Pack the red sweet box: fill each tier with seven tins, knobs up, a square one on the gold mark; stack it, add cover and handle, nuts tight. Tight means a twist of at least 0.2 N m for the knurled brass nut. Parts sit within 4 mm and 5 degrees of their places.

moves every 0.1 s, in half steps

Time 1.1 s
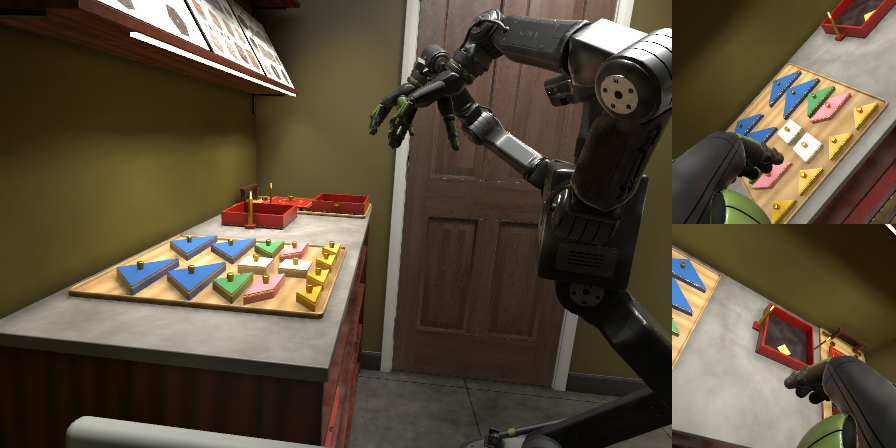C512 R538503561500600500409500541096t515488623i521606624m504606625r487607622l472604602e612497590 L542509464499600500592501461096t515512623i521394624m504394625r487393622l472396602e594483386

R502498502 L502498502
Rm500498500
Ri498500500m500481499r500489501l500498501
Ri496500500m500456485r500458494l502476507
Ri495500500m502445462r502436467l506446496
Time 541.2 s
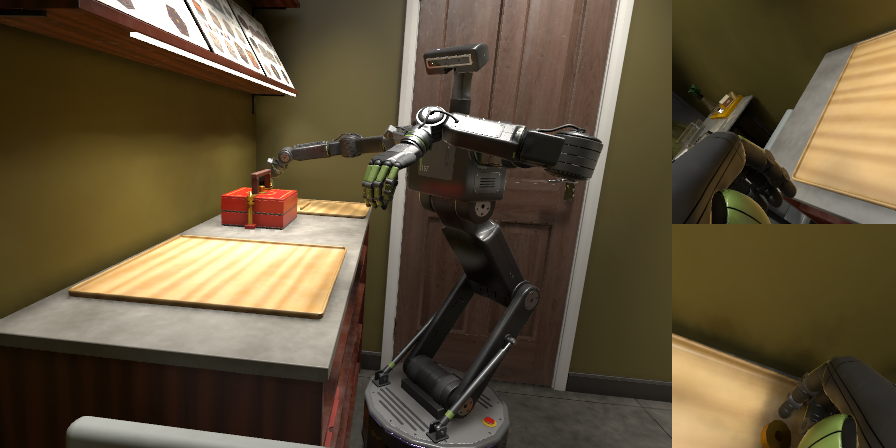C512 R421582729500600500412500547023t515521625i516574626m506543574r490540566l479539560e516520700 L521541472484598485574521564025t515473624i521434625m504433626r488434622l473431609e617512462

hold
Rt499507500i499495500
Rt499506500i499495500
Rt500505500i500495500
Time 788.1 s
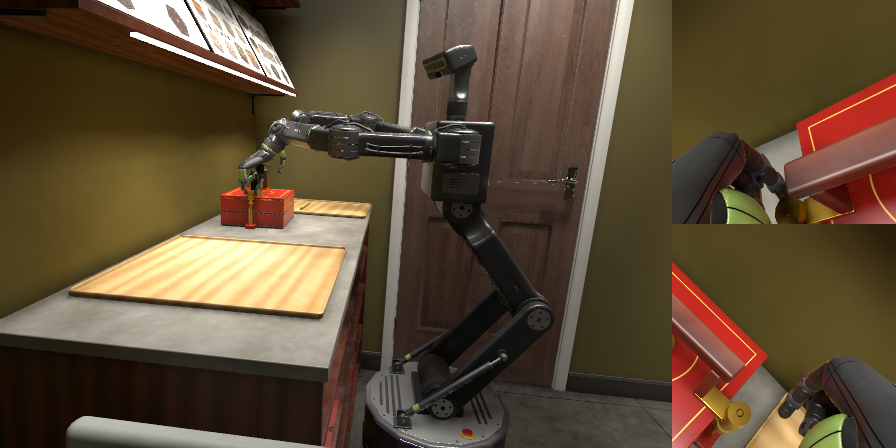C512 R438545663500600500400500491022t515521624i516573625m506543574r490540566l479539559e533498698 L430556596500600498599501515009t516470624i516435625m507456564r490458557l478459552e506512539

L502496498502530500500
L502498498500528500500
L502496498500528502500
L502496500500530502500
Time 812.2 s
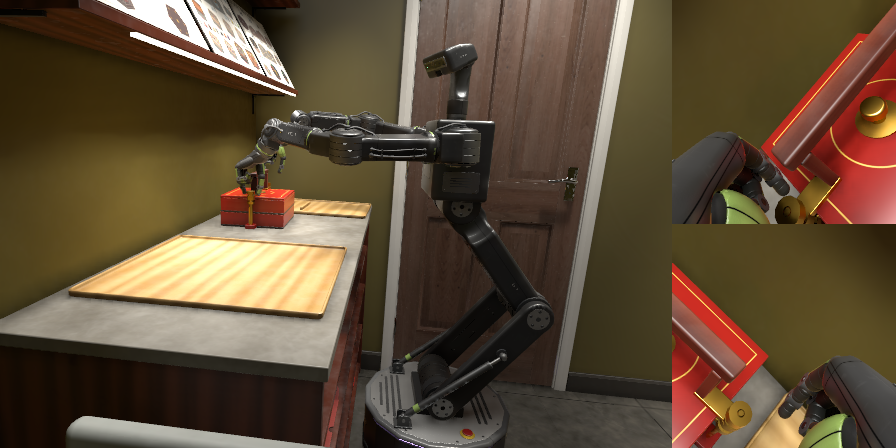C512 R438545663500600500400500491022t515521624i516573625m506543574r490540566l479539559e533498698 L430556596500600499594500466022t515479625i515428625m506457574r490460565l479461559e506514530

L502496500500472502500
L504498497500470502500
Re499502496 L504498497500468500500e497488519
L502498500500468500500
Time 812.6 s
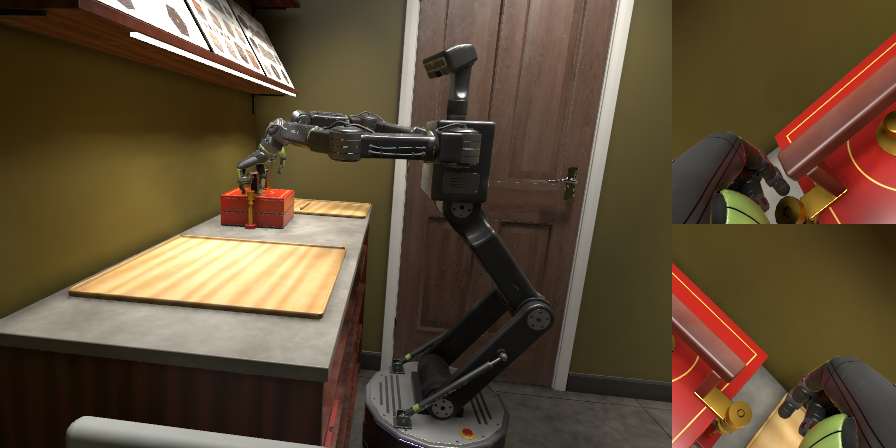C512 R438545663500600500400500491022t515521624i516573625m506543574r490540566l479539559e533498698 L430556596499600499599501488022t515479625i515428625m506457574r490460566l479461559e506512533

L502498498500466500500
L504496499500466500500
L504498497500466500500
L504498499500468500500
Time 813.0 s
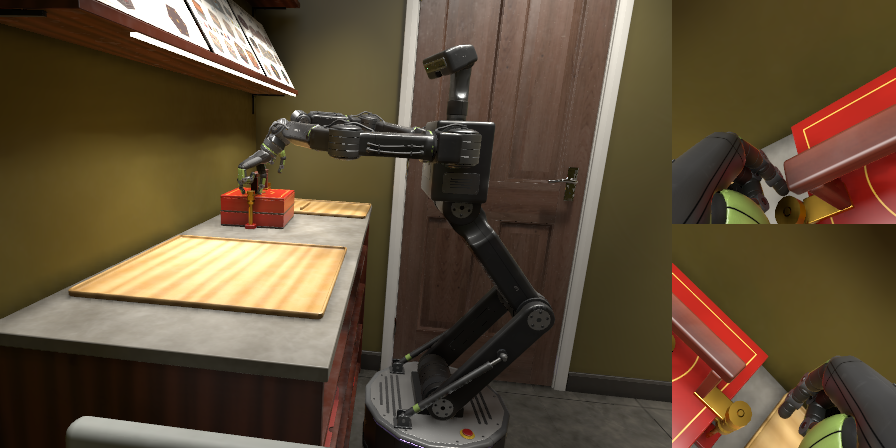C512 R438545663500600500400500491022t515521624i516573625m506543574r490540566l479539559e533498698 L430556596499600499599501514022t515479625i515428625m506457574r490460566l479461559e506511538

L502498498500470500500
L502498498498470500500
L504498497498470500500
L504498499500472500500
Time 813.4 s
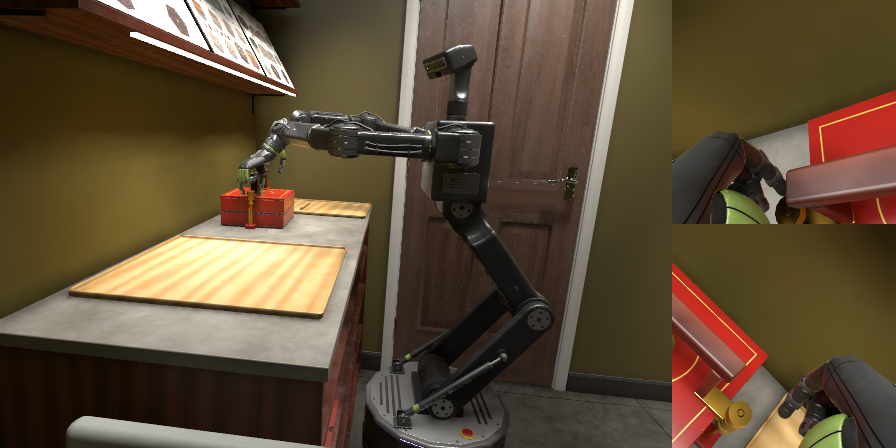C512 R438545663500600500400500491022t515521624i516573625m506543574r490540566l479539559e533498698 L430556596499600499594501533022t515479625i515428625m506457574r490460566l479461559e506511544

L502498498500474500500
L502496498500478500500
L504496497
hold
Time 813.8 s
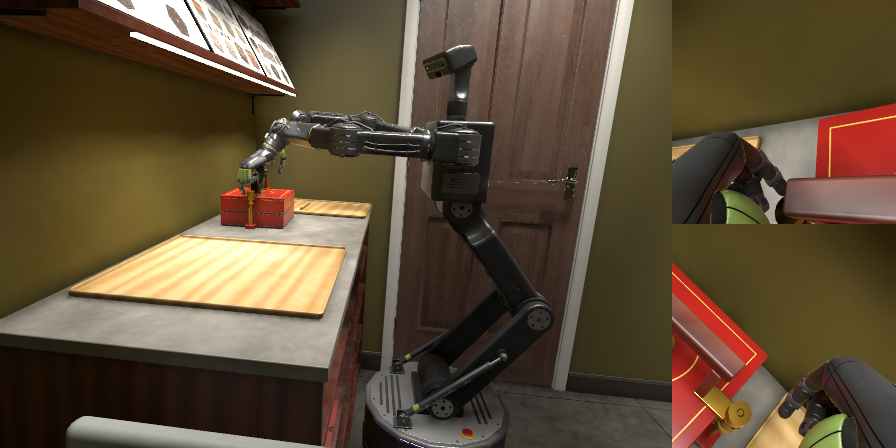C512 R438545663500600500400500491022t515521624i516573625m506543574r490540566l479539559e533498698 L430556596500600499589501546022t515479625i515428625m506457574r490460566l479461559e506510549

L503498495500500500500
hold
Lt500494500i500505500
hold
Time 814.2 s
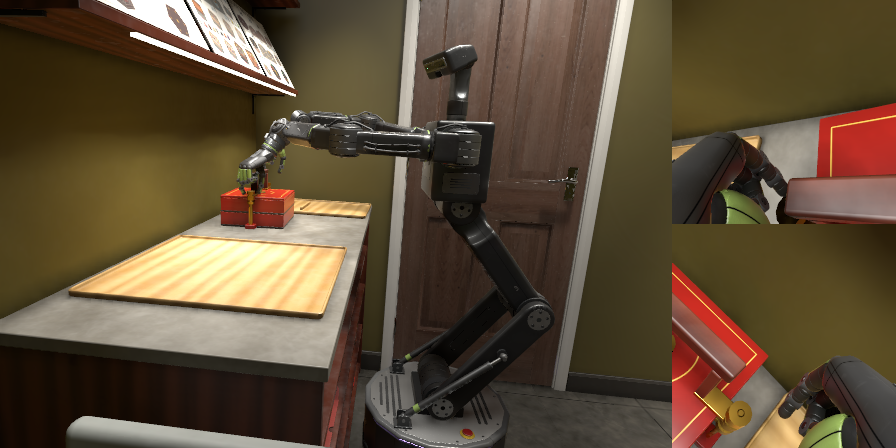C512 R438545663500600500400500491022t515521624i516573625m506543574r490540566l479539559e533498698 L429556595500600499588501547018t515476625i515430625m506457574r490460566l479461559e506510549

Lt500494500i500505500
Lt500494500i500505500
Lt500495500i500501500
Lt500498500
Lt500495498i501507498m500500499
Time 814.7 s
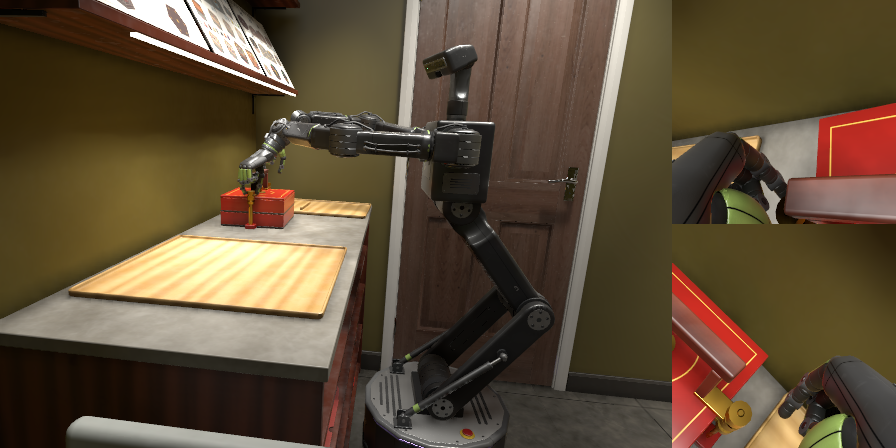C512 R438545663500600500400500491022t515521624i516573625m506543574r490540566l479539559e533498698 L430556595500600499589501546011t515471625i515433625m506456574r490460566l479461559e506510549

Lt501489496i502514496m500500497r500500497l500500498
Lt502483494i503519494
Lm500500497r500500497l501500497
L504496497500502500500m500500497r500500497
L504496497500508500500m500500497r500500497l501499498
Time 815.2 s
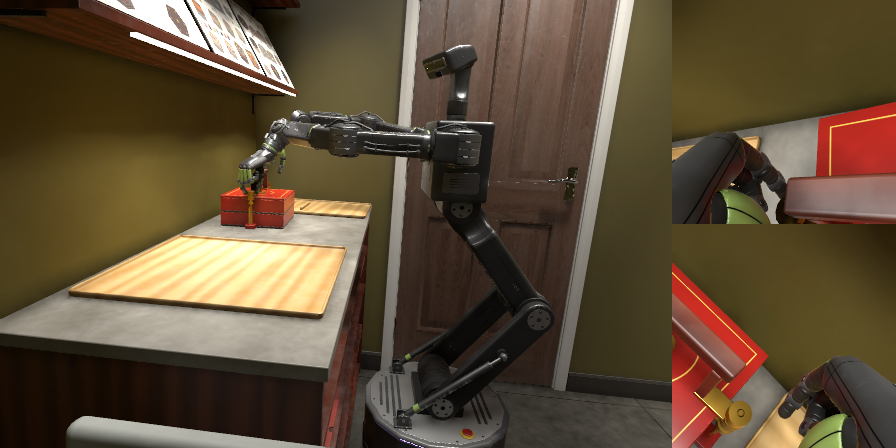C512 R438545663500600500400500491022t515521624i516573625m506543574r490540566l479539559e533498698 L429556595500600499589501545010t515470624i516434625m507456570r490460562l479461556e506510549

L502498498500514500500m500500497r500500497l500500498
L502498498500520500500
Re497502496 L504496497502522500500m500500497r500499497l500500498e498496478
L504496497502524500500
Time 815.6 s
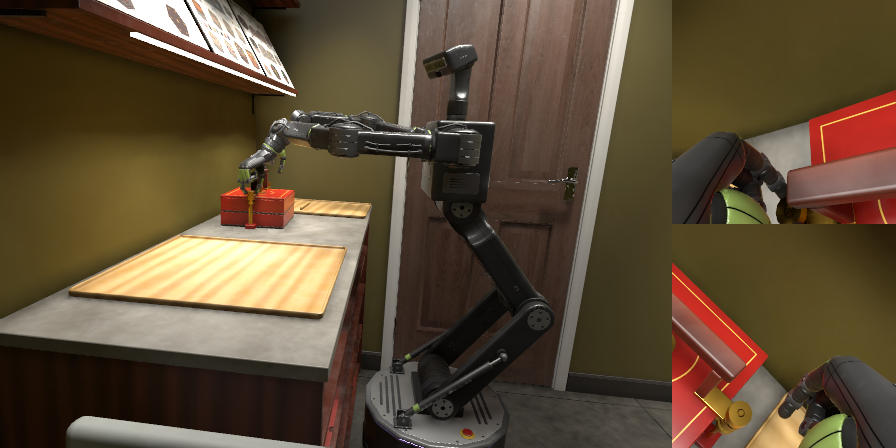C512 R438545663500600500400500491022t515521624i516573625m506543574r490540566l479539559e533498698 L430556595500600499595500532010t517470624i516435625m507456566r490459559l479460554e506510545

L502496500500528500500m500500497l500499498
L502496500500530500500t500484495i502516495m500500497r499499498l500499498
L502496500500532502500
L502496500502534502500
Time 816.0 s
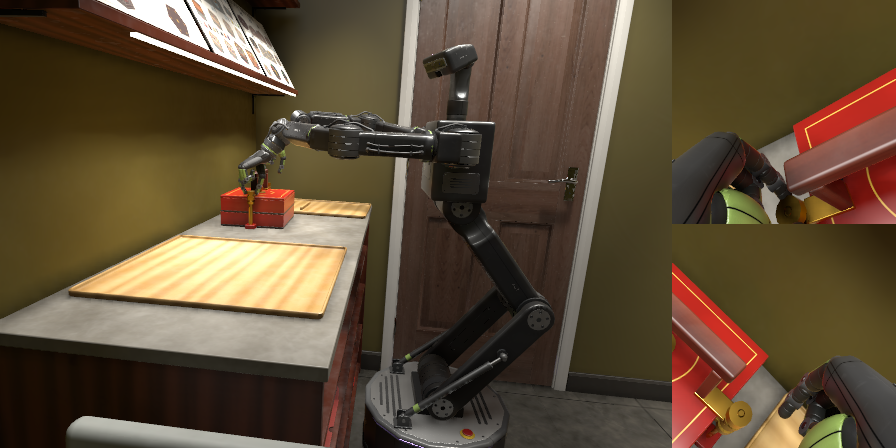C512 R438545663500600500400500491022t515521624i516573625m506543574r490540566l479539559e533498698 L430556596499600498600501509010t517470624i515435625m507456563r490459556l478459552e506511539

L504496499502534500500m500499499r500498499l500499499
L504496499500534500500
L502496500500534500500
L502496500502532500500
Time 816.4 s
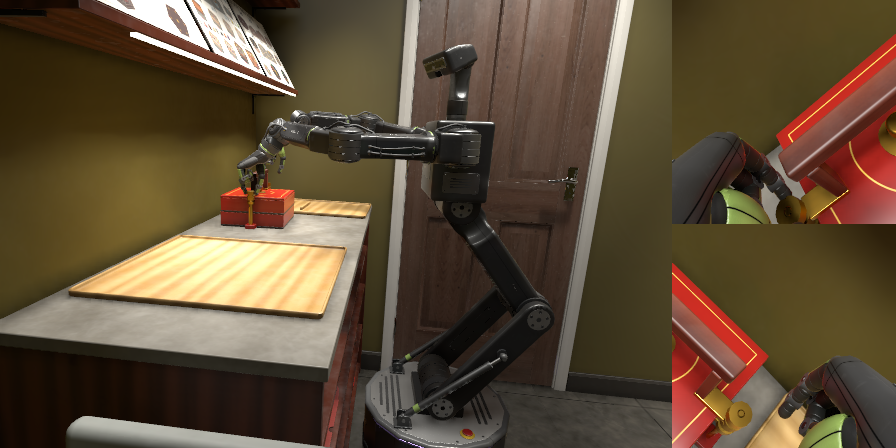C512 R438545663500600500400500491022t515521624i516573625m506543574r490540566l479539559e533498698 L430556596499600499599500484010t517470624i515435625m507455563r490457556l478458551e506513533

L504496499502530500500
L504496499500530500500
L502496500500528500500e499498496
L504496499500526500500
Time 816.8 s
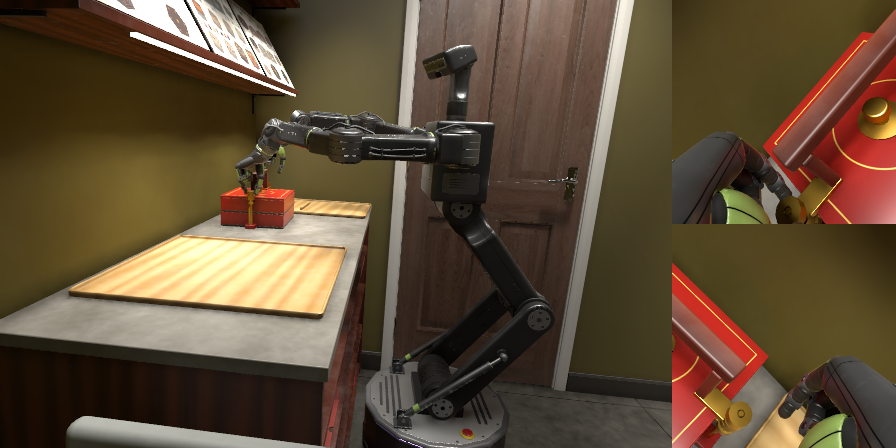C512 R438545663500600500400500491022t515521624i516573625m506543574r490540566l479539559e533498698 L430556596499600499593500463010t517470624i515435625m507455562r490457556l478458551e506513531

L504496499500522500500
L502496500502518500500t499484495
L502496500502516500500
hold
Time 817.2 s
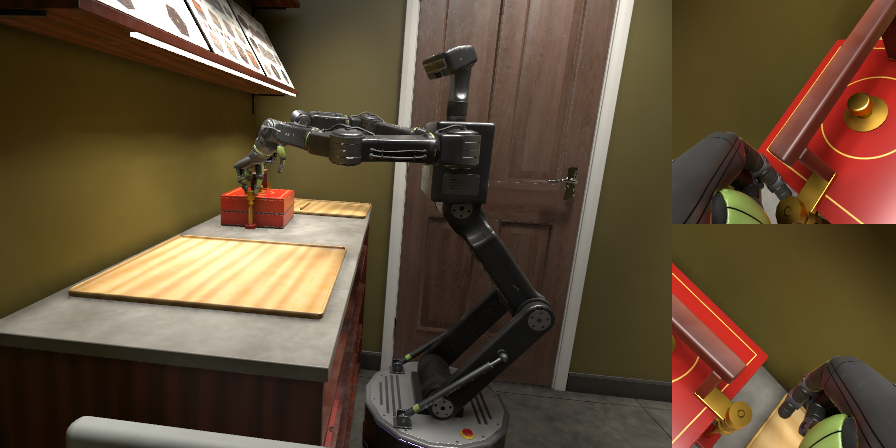C512 R438545663500600500400500491022t515521624i516573625m506543574r490540566l479539559e533499698 L430556596499600500588500452010t516470624i515435625m507455562r490457556l478458551e506514530

hold
Lt499486496i502514496
Lt500493498i501507498
Lt500501500i500499500
Lt500502500i500497500
Lt500504500i500495500
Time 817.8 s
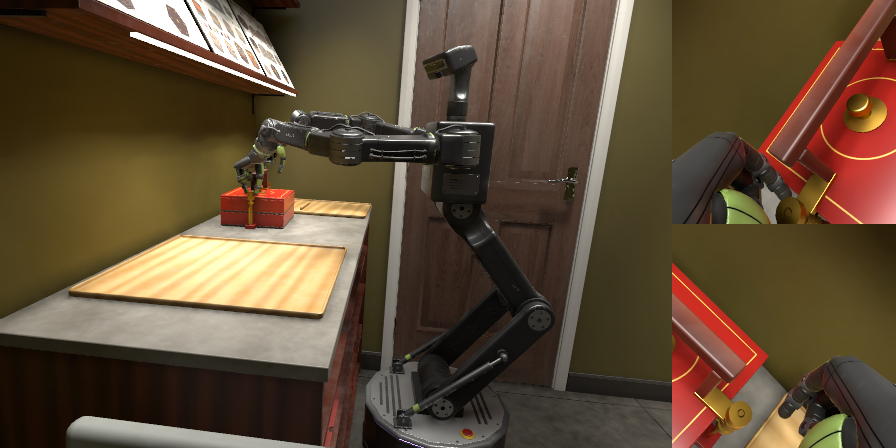C512 R438545663500600500400500491022t515521624i516573625m506543574r490540566l479539559e533499698 L430556596499600500587500451013t516473624i515434625m507455562r490457556l478458551e506514530

L504498497t500506500i500494500m500501504r500501502l500501501
Lt500506500i500496500m500502507r500502506l500500503
Lm500502508r500501504l500501504
Lm500500506r500503504l501502506
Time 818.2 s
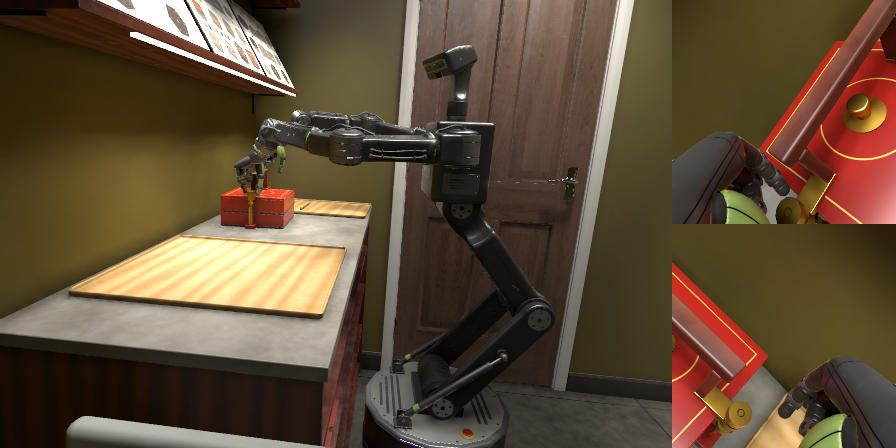C512 R438545663500600500400500491022t515521624i516573625m506543574r490540566l479539559e533499698 L430556596499600500587500451021t516478624i515428625m507457569r490459560l478459554e506514530

L504498497500492500500m500499505r500502504
L504498499500484500500l500500502
L502498500500476500500l500500502
L502498500498472500500r500500502
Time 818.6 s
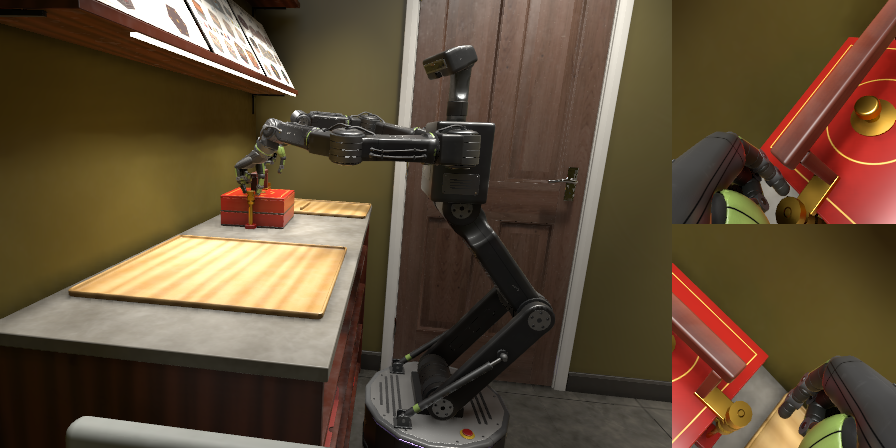C512 R438545663500600500400500491022t515521624i516573625m506543574r490540566l479539559e533499698 L430556596500600500592500461022t516479624i515428625m507456574r490461564l478460558e506514530

L502498500498472500500
L504496499500470502500r500499501
L504498497500468502500r500499501
L502498498500468500500
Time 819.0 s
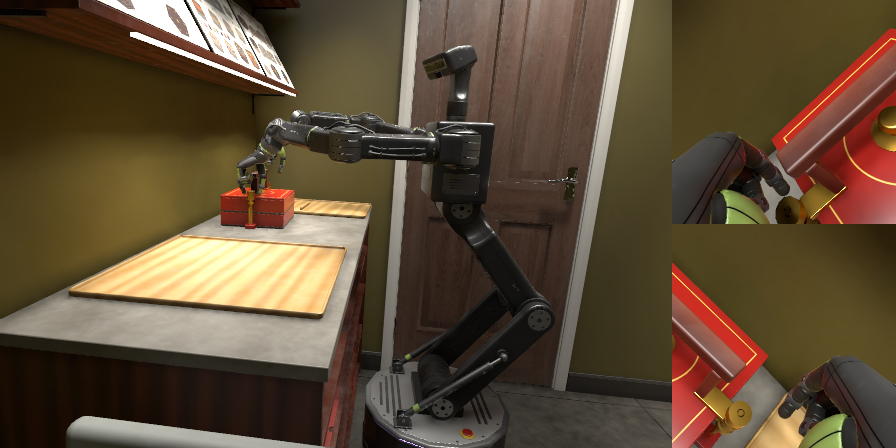C512 R438545663500600500400500491022t515521624i516573625m506543574r490540566l479539559e533499698 L430556596499600499598501483022t516479624i515428625m507456574r490460565l478461559e506513532

L502498498500468500500
L502496500500468500500
L504498497500466500500
L504498497500466500500e498492531
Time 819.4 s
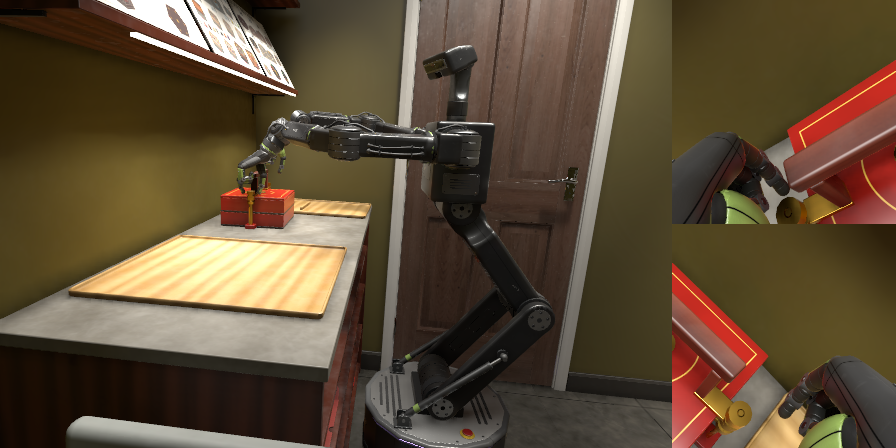C512 R438545663500600500400500491022t515521624i516573625m506543574r490540566l479539559e533499698 L430556596499600499600501507022t516479624i515428625m507456574r490460566l478461559e506512537

Re495494495 L504498497500468500500e500490533
L502498500500470500500
L504502499498470500500
L502492500500472500500
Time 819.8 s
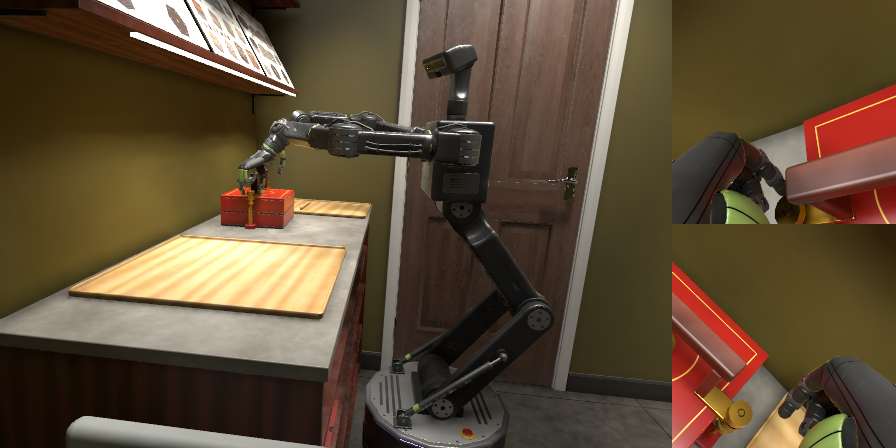C512 R438545663500600500400500491022t515521624i516573625m506543574r490540566l479539559e533498698 L429556596500600499595501530022t516479624i515428625m507456574r490460566l478461559e506510543

L504496497500474500500
L502498498500476500500
L502498500500484500500
L504498497500492500500
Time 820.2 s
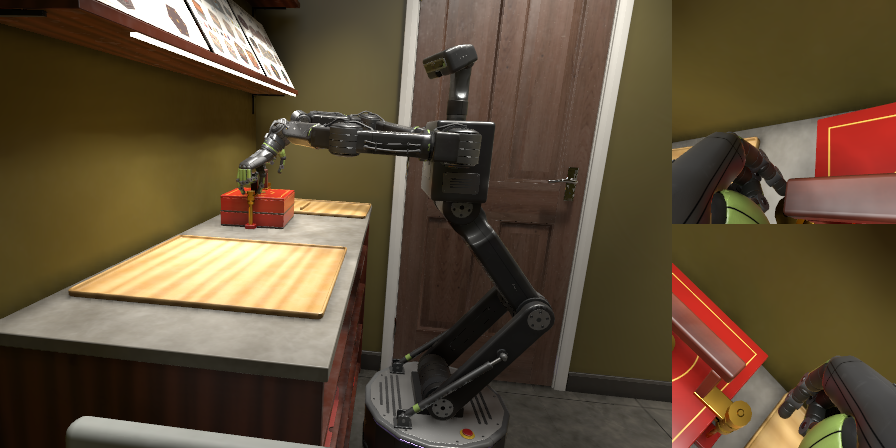C512 R438545663500600500400500491022t515521624i516573625m506543574r490540566l479539559e533498698 L429556596500600499589500546022t516479624i515428625m507456574r490460566l478461559e506510549

hold
hold
Lt500498500
Lt500495500i500503500
hold
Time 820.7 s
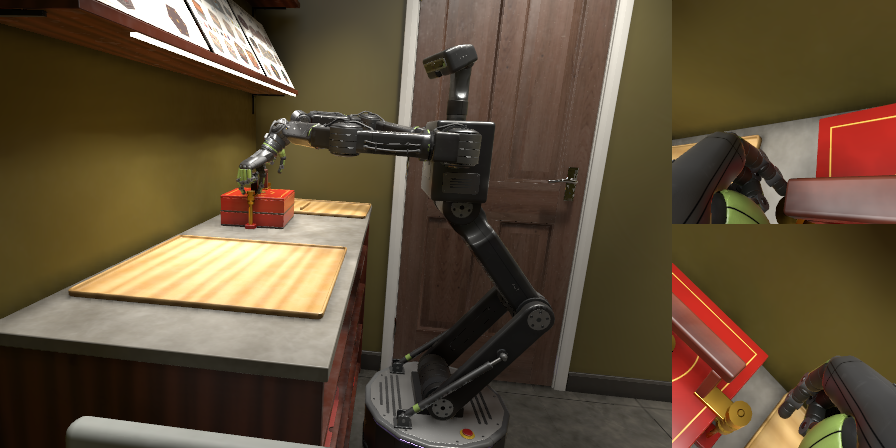C512 R438545663500600500400500491022t515521624i516573625m506543574r490540566l479539559e533498698 L430556595500600499588500547020t516477624i515429625m507456574r490460566l478461559e506510549

Lt500496500i500503500
Lt499496500i499503500
Li499503500
Lt500496500i500504500
Lt500496500i500499500
Lt500499500i501502500
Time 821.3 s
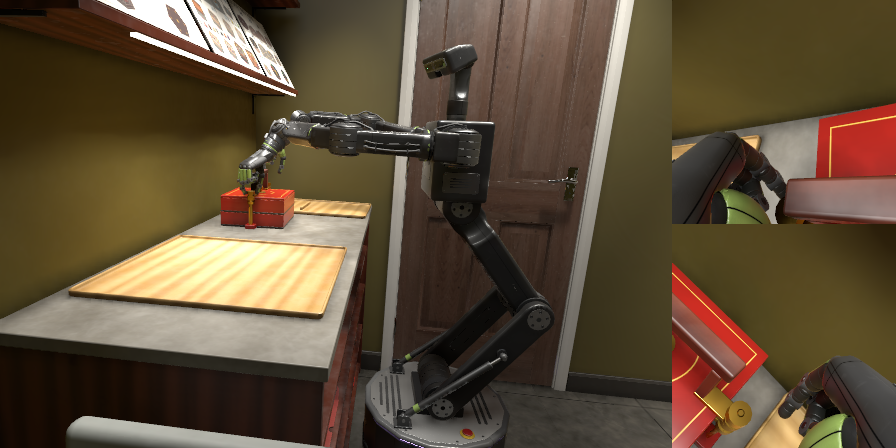C512 R438545663500600500400500491022t515521624i516573625m506543574r490540566l479539559e533498698 L429556596500600499588500547013t515472624i515432625m507456574r490460566l478461559e506510549

Lt500493498i501508498m500500499r500500499l501500499
Lt501487496i502515496m500500497r500500497l501500497
Lt501484495i502517495
Li502517495m500500497r500500497
L504496497500506500500i502515496m500500497r500500497l500500498
L504496497500512500500t501491498i501510498m500500497l500500498
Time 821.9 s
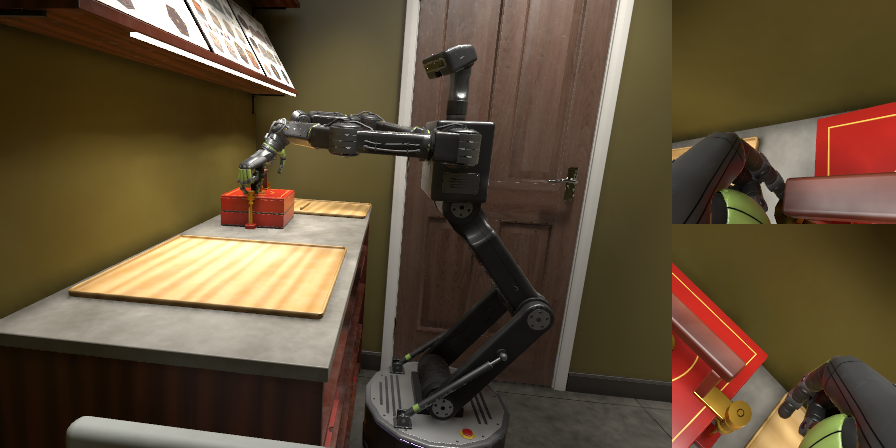C512 R438545663500600500400500491022t515521624i516573625m506543574r490540566l479539559e533498698 L429556596500600499590500544010t515470624i515434625m507456569r490460562l479460556e506510549

L503496495500516500500t501494499i501507499m500500497r500500497l500499498
L503496495500520500500m500500497r500500497l500499498
L502498498500524500500m500500497l500499498
L502498498500528500500t499493498m500500497r500499498l500499498
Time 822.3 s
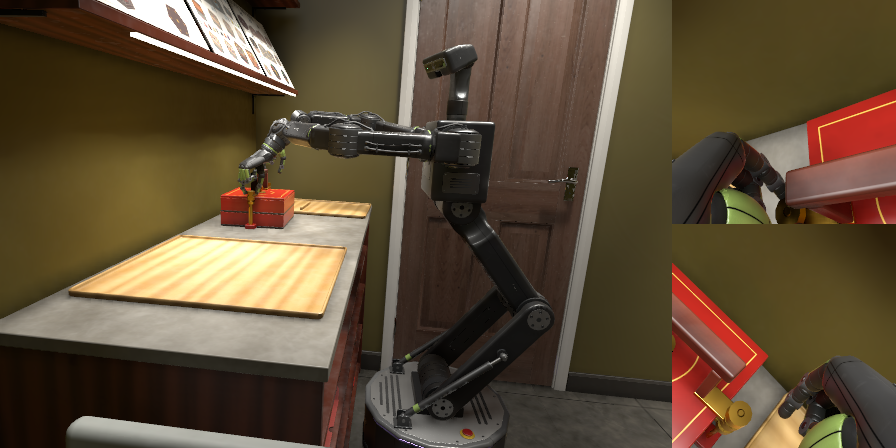C512 R438545663500600500400500491022t515521624i516573625m506543574r490540566l479539559e533498698 L430556596500600498596500529011t517471624i515434625m507456565r490460559l479459553e506510544

L504498497500530500500
Re497502496 L504498497502530502500t498492498i501507498m500499498l500499499e501500471
L502498498502532500500i501508498r499499499
L502496498500534500500t499491498i502509498l500500499
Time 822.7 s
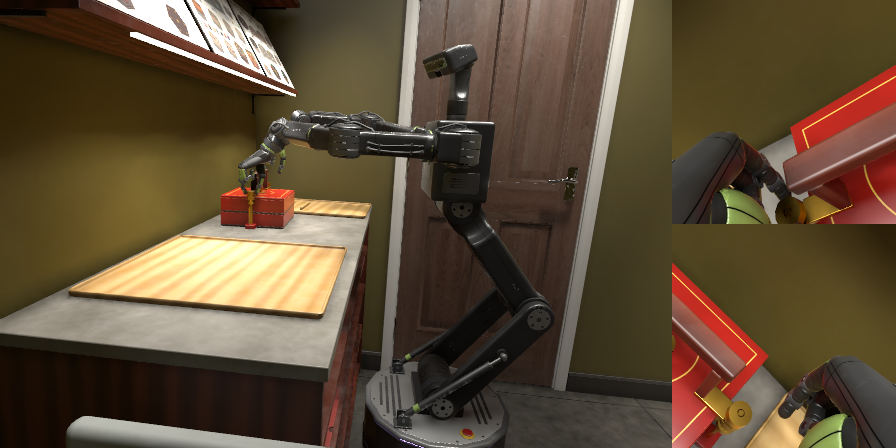C512 R438545663500600500400500491022t515521624i516573625m506543574r490540566l479539559e533498698 L430556596500600499600500506011t516470624i515434625m507455563r490459557l478458552e506511538

L502498498500534500500r500499499l500500499
L504498497502534500500r500499499
L504498497502532500500
L502498498500532500500
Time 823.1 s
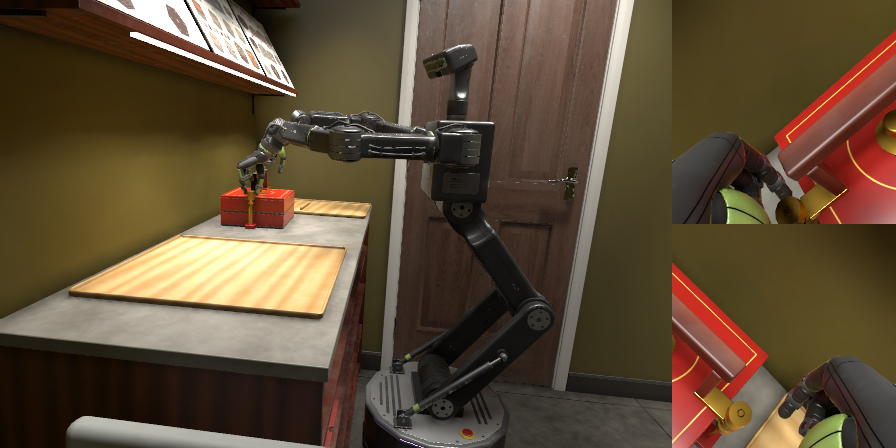C512 R438545663500600500400500491022t515521624i516573625m506543574r490540566l479539559e533498698 L430556596500600499598500481011t516470624i516434625m507455563r490458556l478458551e506512533

L502498498500530502500
L502498498500528502500
L502498498500526500500
L502498498502524500500
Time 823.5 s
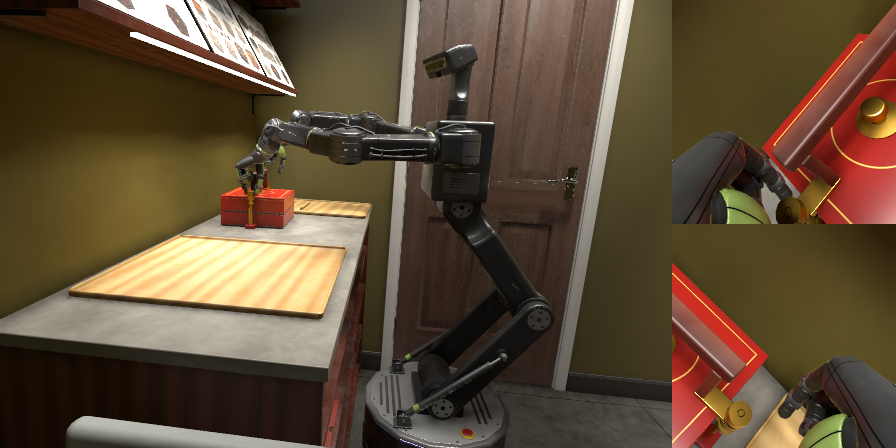C512 R438545663500600500400500491022t515521624i516573625m506543574r490540566l479539559e533498698 L430556596499600499593501464011t516470625i516435625m507455563r490458556l478458551e506514531

L502498498502522500500i501508498r500499499
L502498498500518500500t499492498i501507498r500499500
L502498500500512500500
hold
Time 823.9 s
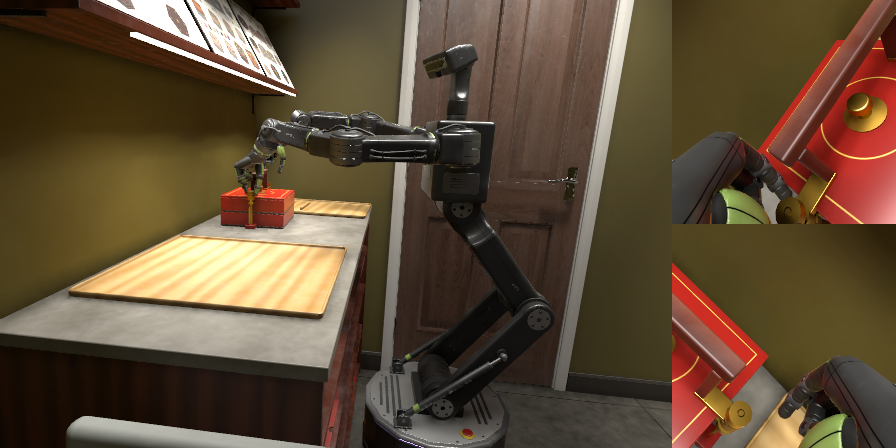C512 R438545663500600500400500491022t515521624i516573625m506543574r490540566l479539559e533498698 L430556596499600500587501451011t516471625i516435625m507455563r490457556l478458551e506515530

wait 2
Lt499494498i500505499
Lt500498500i500502500
Lt500501500i500499500
Lt500503500i500497500
Lt500505500i500495500
L504498497t499508500i500493500m500501505r500502503l501502504
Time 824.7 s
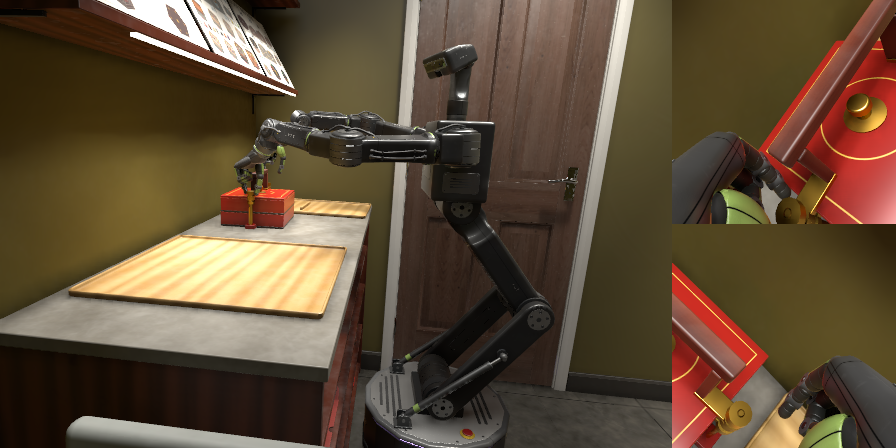C512 R438545663500600500400500491022t515521624i516573625m506543574r490540566l479539559e533498698 L430556596499600500587501451017t516475625i515431625m507455563r490457556l478458551e506515530

Lt499505500i500496500m500502507r500501503l500501503
Lm499502508r500502506l501502506
L502498498500498500500m499500506r500500504l500500503
L502498498500490500500r500500504l500500503
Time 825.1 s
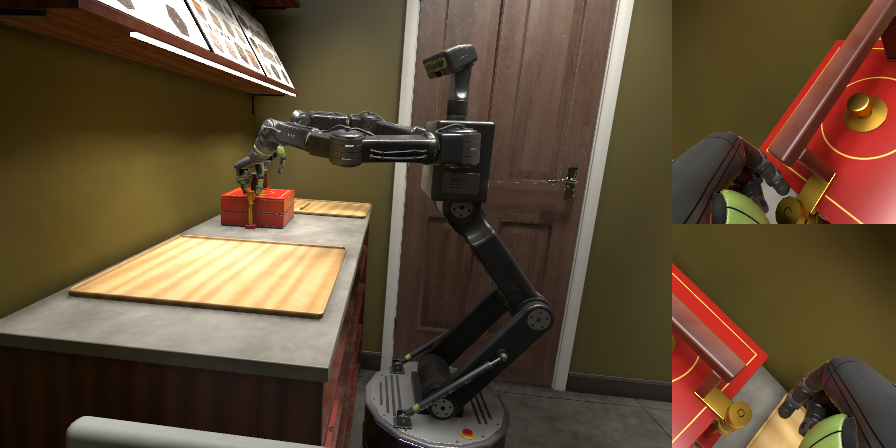C512 R438545663500600500400500491022t515521624i516573625m506543574r490540566l479539559e533498698 L430556596499600500588501452022t515479625i515428625m506457572r490459562l478460557e506515530

L504498497500480500500r500500502l500500502e497490507
L504496499500476500500m500500502r500500502
L502496500500472500500
L504496499500470500500r500500502l500500501
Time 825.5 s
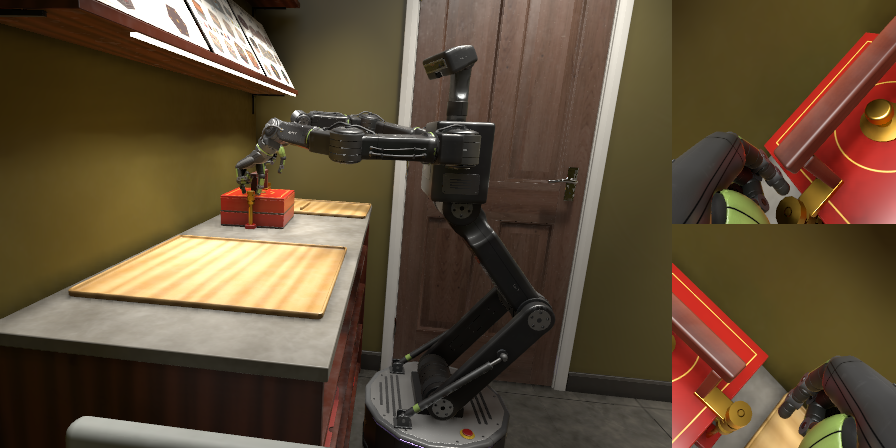C512 R438545663500600500400500491022t515521624i516573625m506543574r490540566l479539559e533498698 L430556596500600500595500470022t515479625i515427625m506457574r490459565l478460558e506513531

L504498499500470500500r500501501
L502498500500470500500r500501501
L502498500500468500500
L502498498498466500500
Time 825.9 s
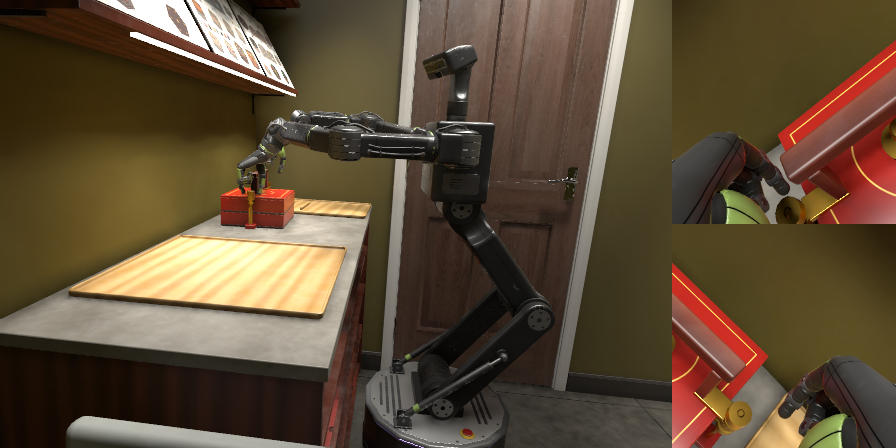C512 R438545663500600500400500491022t515521624i516573625m506543574r490540566l479539559e533498698 L430556596500600500600500493022t515479625i515427625m506457574r490460566l478460559e506512534

L504498497498466500500
L504498497500468500500l501501501
L504498499500468500500
L502498498500468500500
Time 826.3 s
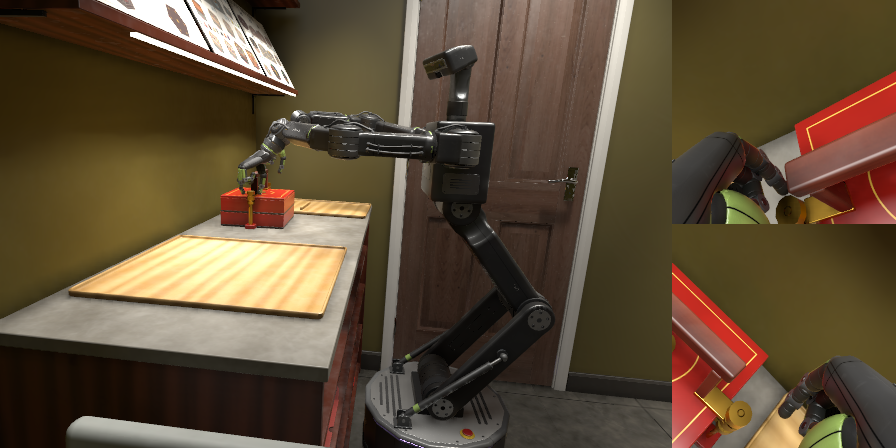C512 R438545663500600500400500491022t515521624i516573625m506543574r490540566l479539559e533498698 L430556596500600499598500518022t515479625i515427625m506457574r490460566l479461560e506511539

L502496498500470500500e500490535
L502496498500470500500
L504496499498472502500
L504500499498474500500
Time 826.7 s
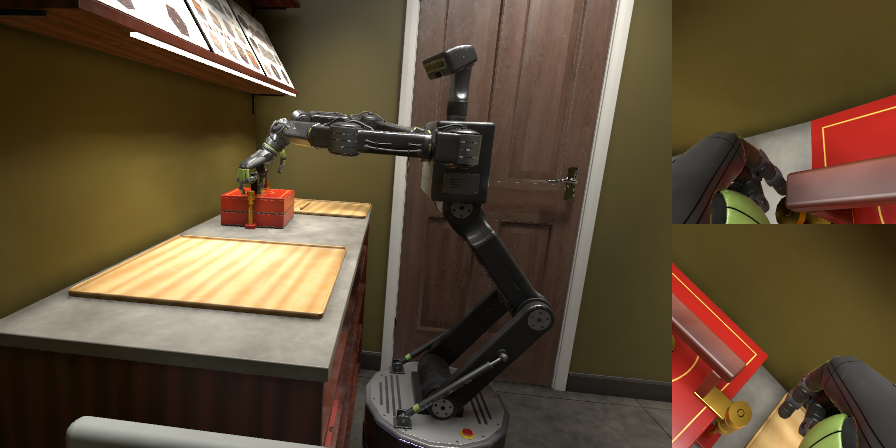C512 R438545663500600500400500491022t515521624i516573625m506543574r490540566l479539559e533498698 L430556596500600499592501539022t515479625i515427625m506457574r490460566l479461560e506510546

L504498497500476500500
L504498497
L504498497500496500500
hold
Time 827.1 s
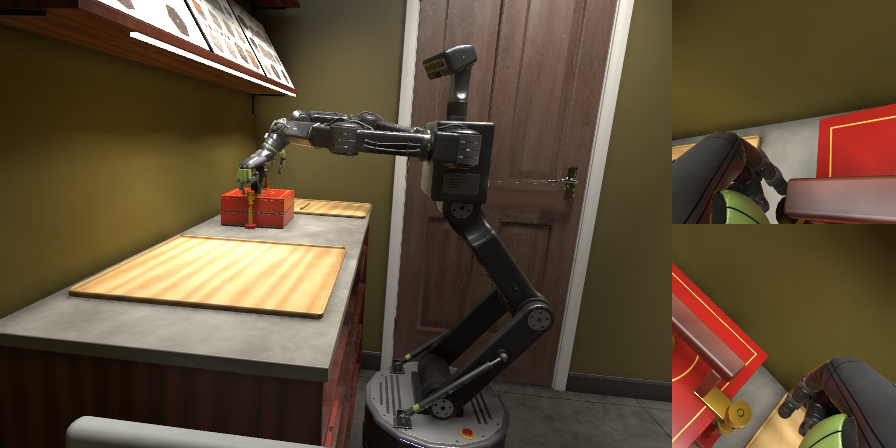C512 R438545663500600500400500491022t515521624i516573625m506543574r490540566l479539559e533498698 L430556596500600499588500547022t515479625i515427625m506457574r490460566l479461560e506510549

hold
Lt500494500i500505500
hold
Lt500494500
Lt500495500i500505500
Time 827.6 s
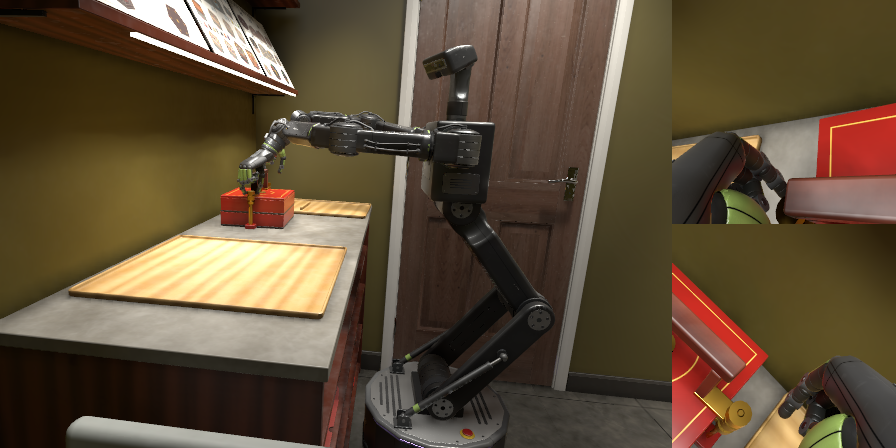C512 R438545663500600500400500491022t515521624i516573625m506543574r490540566l479539559e533498698 L430556596500600499588500547015t515474625i515431625m506457574r490460566l479461560e506510550

Lt500495500i500505500
Lt500495500i499500500
Lt500497499i500504499
Lt500491497i501511497m500500498r500500498l500499498
Lt501485495i502518495m500500497r500500497l500500497
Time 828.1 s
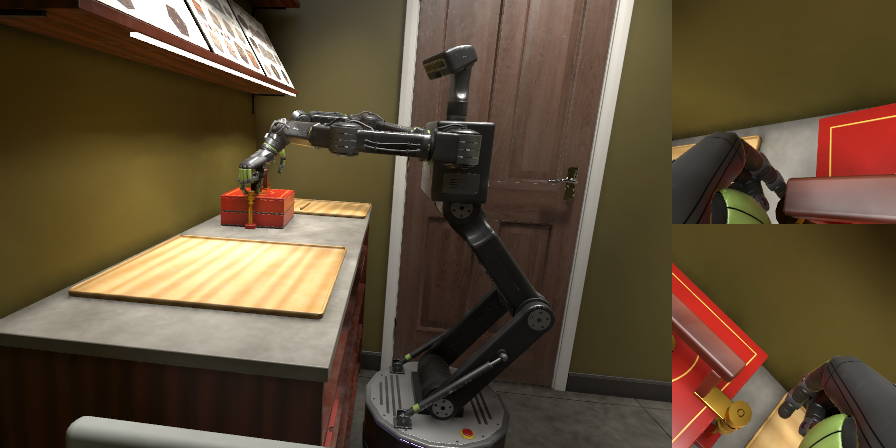C512 R438545663500600500400500491022t515521624i516573625m506543574r490540566l479539559e533498698 L430556596500600499588500547011t515470625i515432626m506457574r490460566l479461559e506510550

Lt502484495i503519495m500500497l501500497
Lt502483495i503518495m500500497r500500497l501500497
L504496497500506500500m500500497r500500497
L504498497500514500500m500500497l500500498
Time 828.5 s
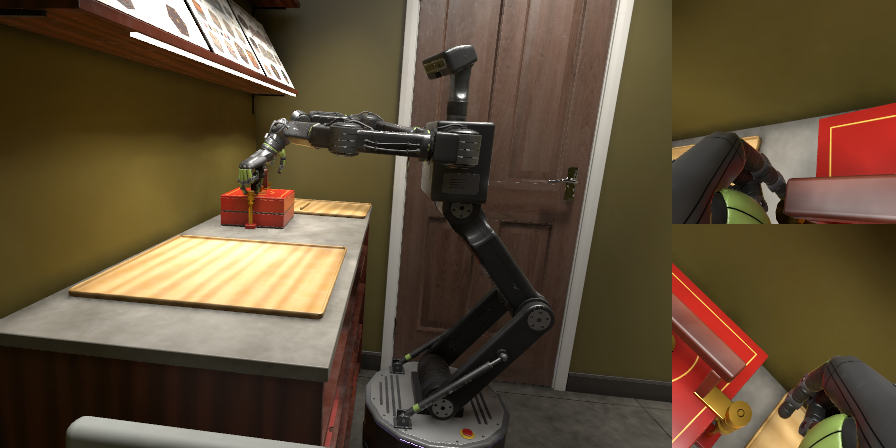C512 R438545663500600500400500491022t515521624i516573625m506543574r490540566l479539559e533498698 L429556595500600499589501545010t515470624i516434626m506457570r490460562l480461556e506510549

L502498498500520500500m500500497r500500497l500500498
L502498498502522500500
L502498498502524500500t500488497i501512497m500500497r500499497l500499498
L502498500500528500500t499493498i501507498m500500497l500499498
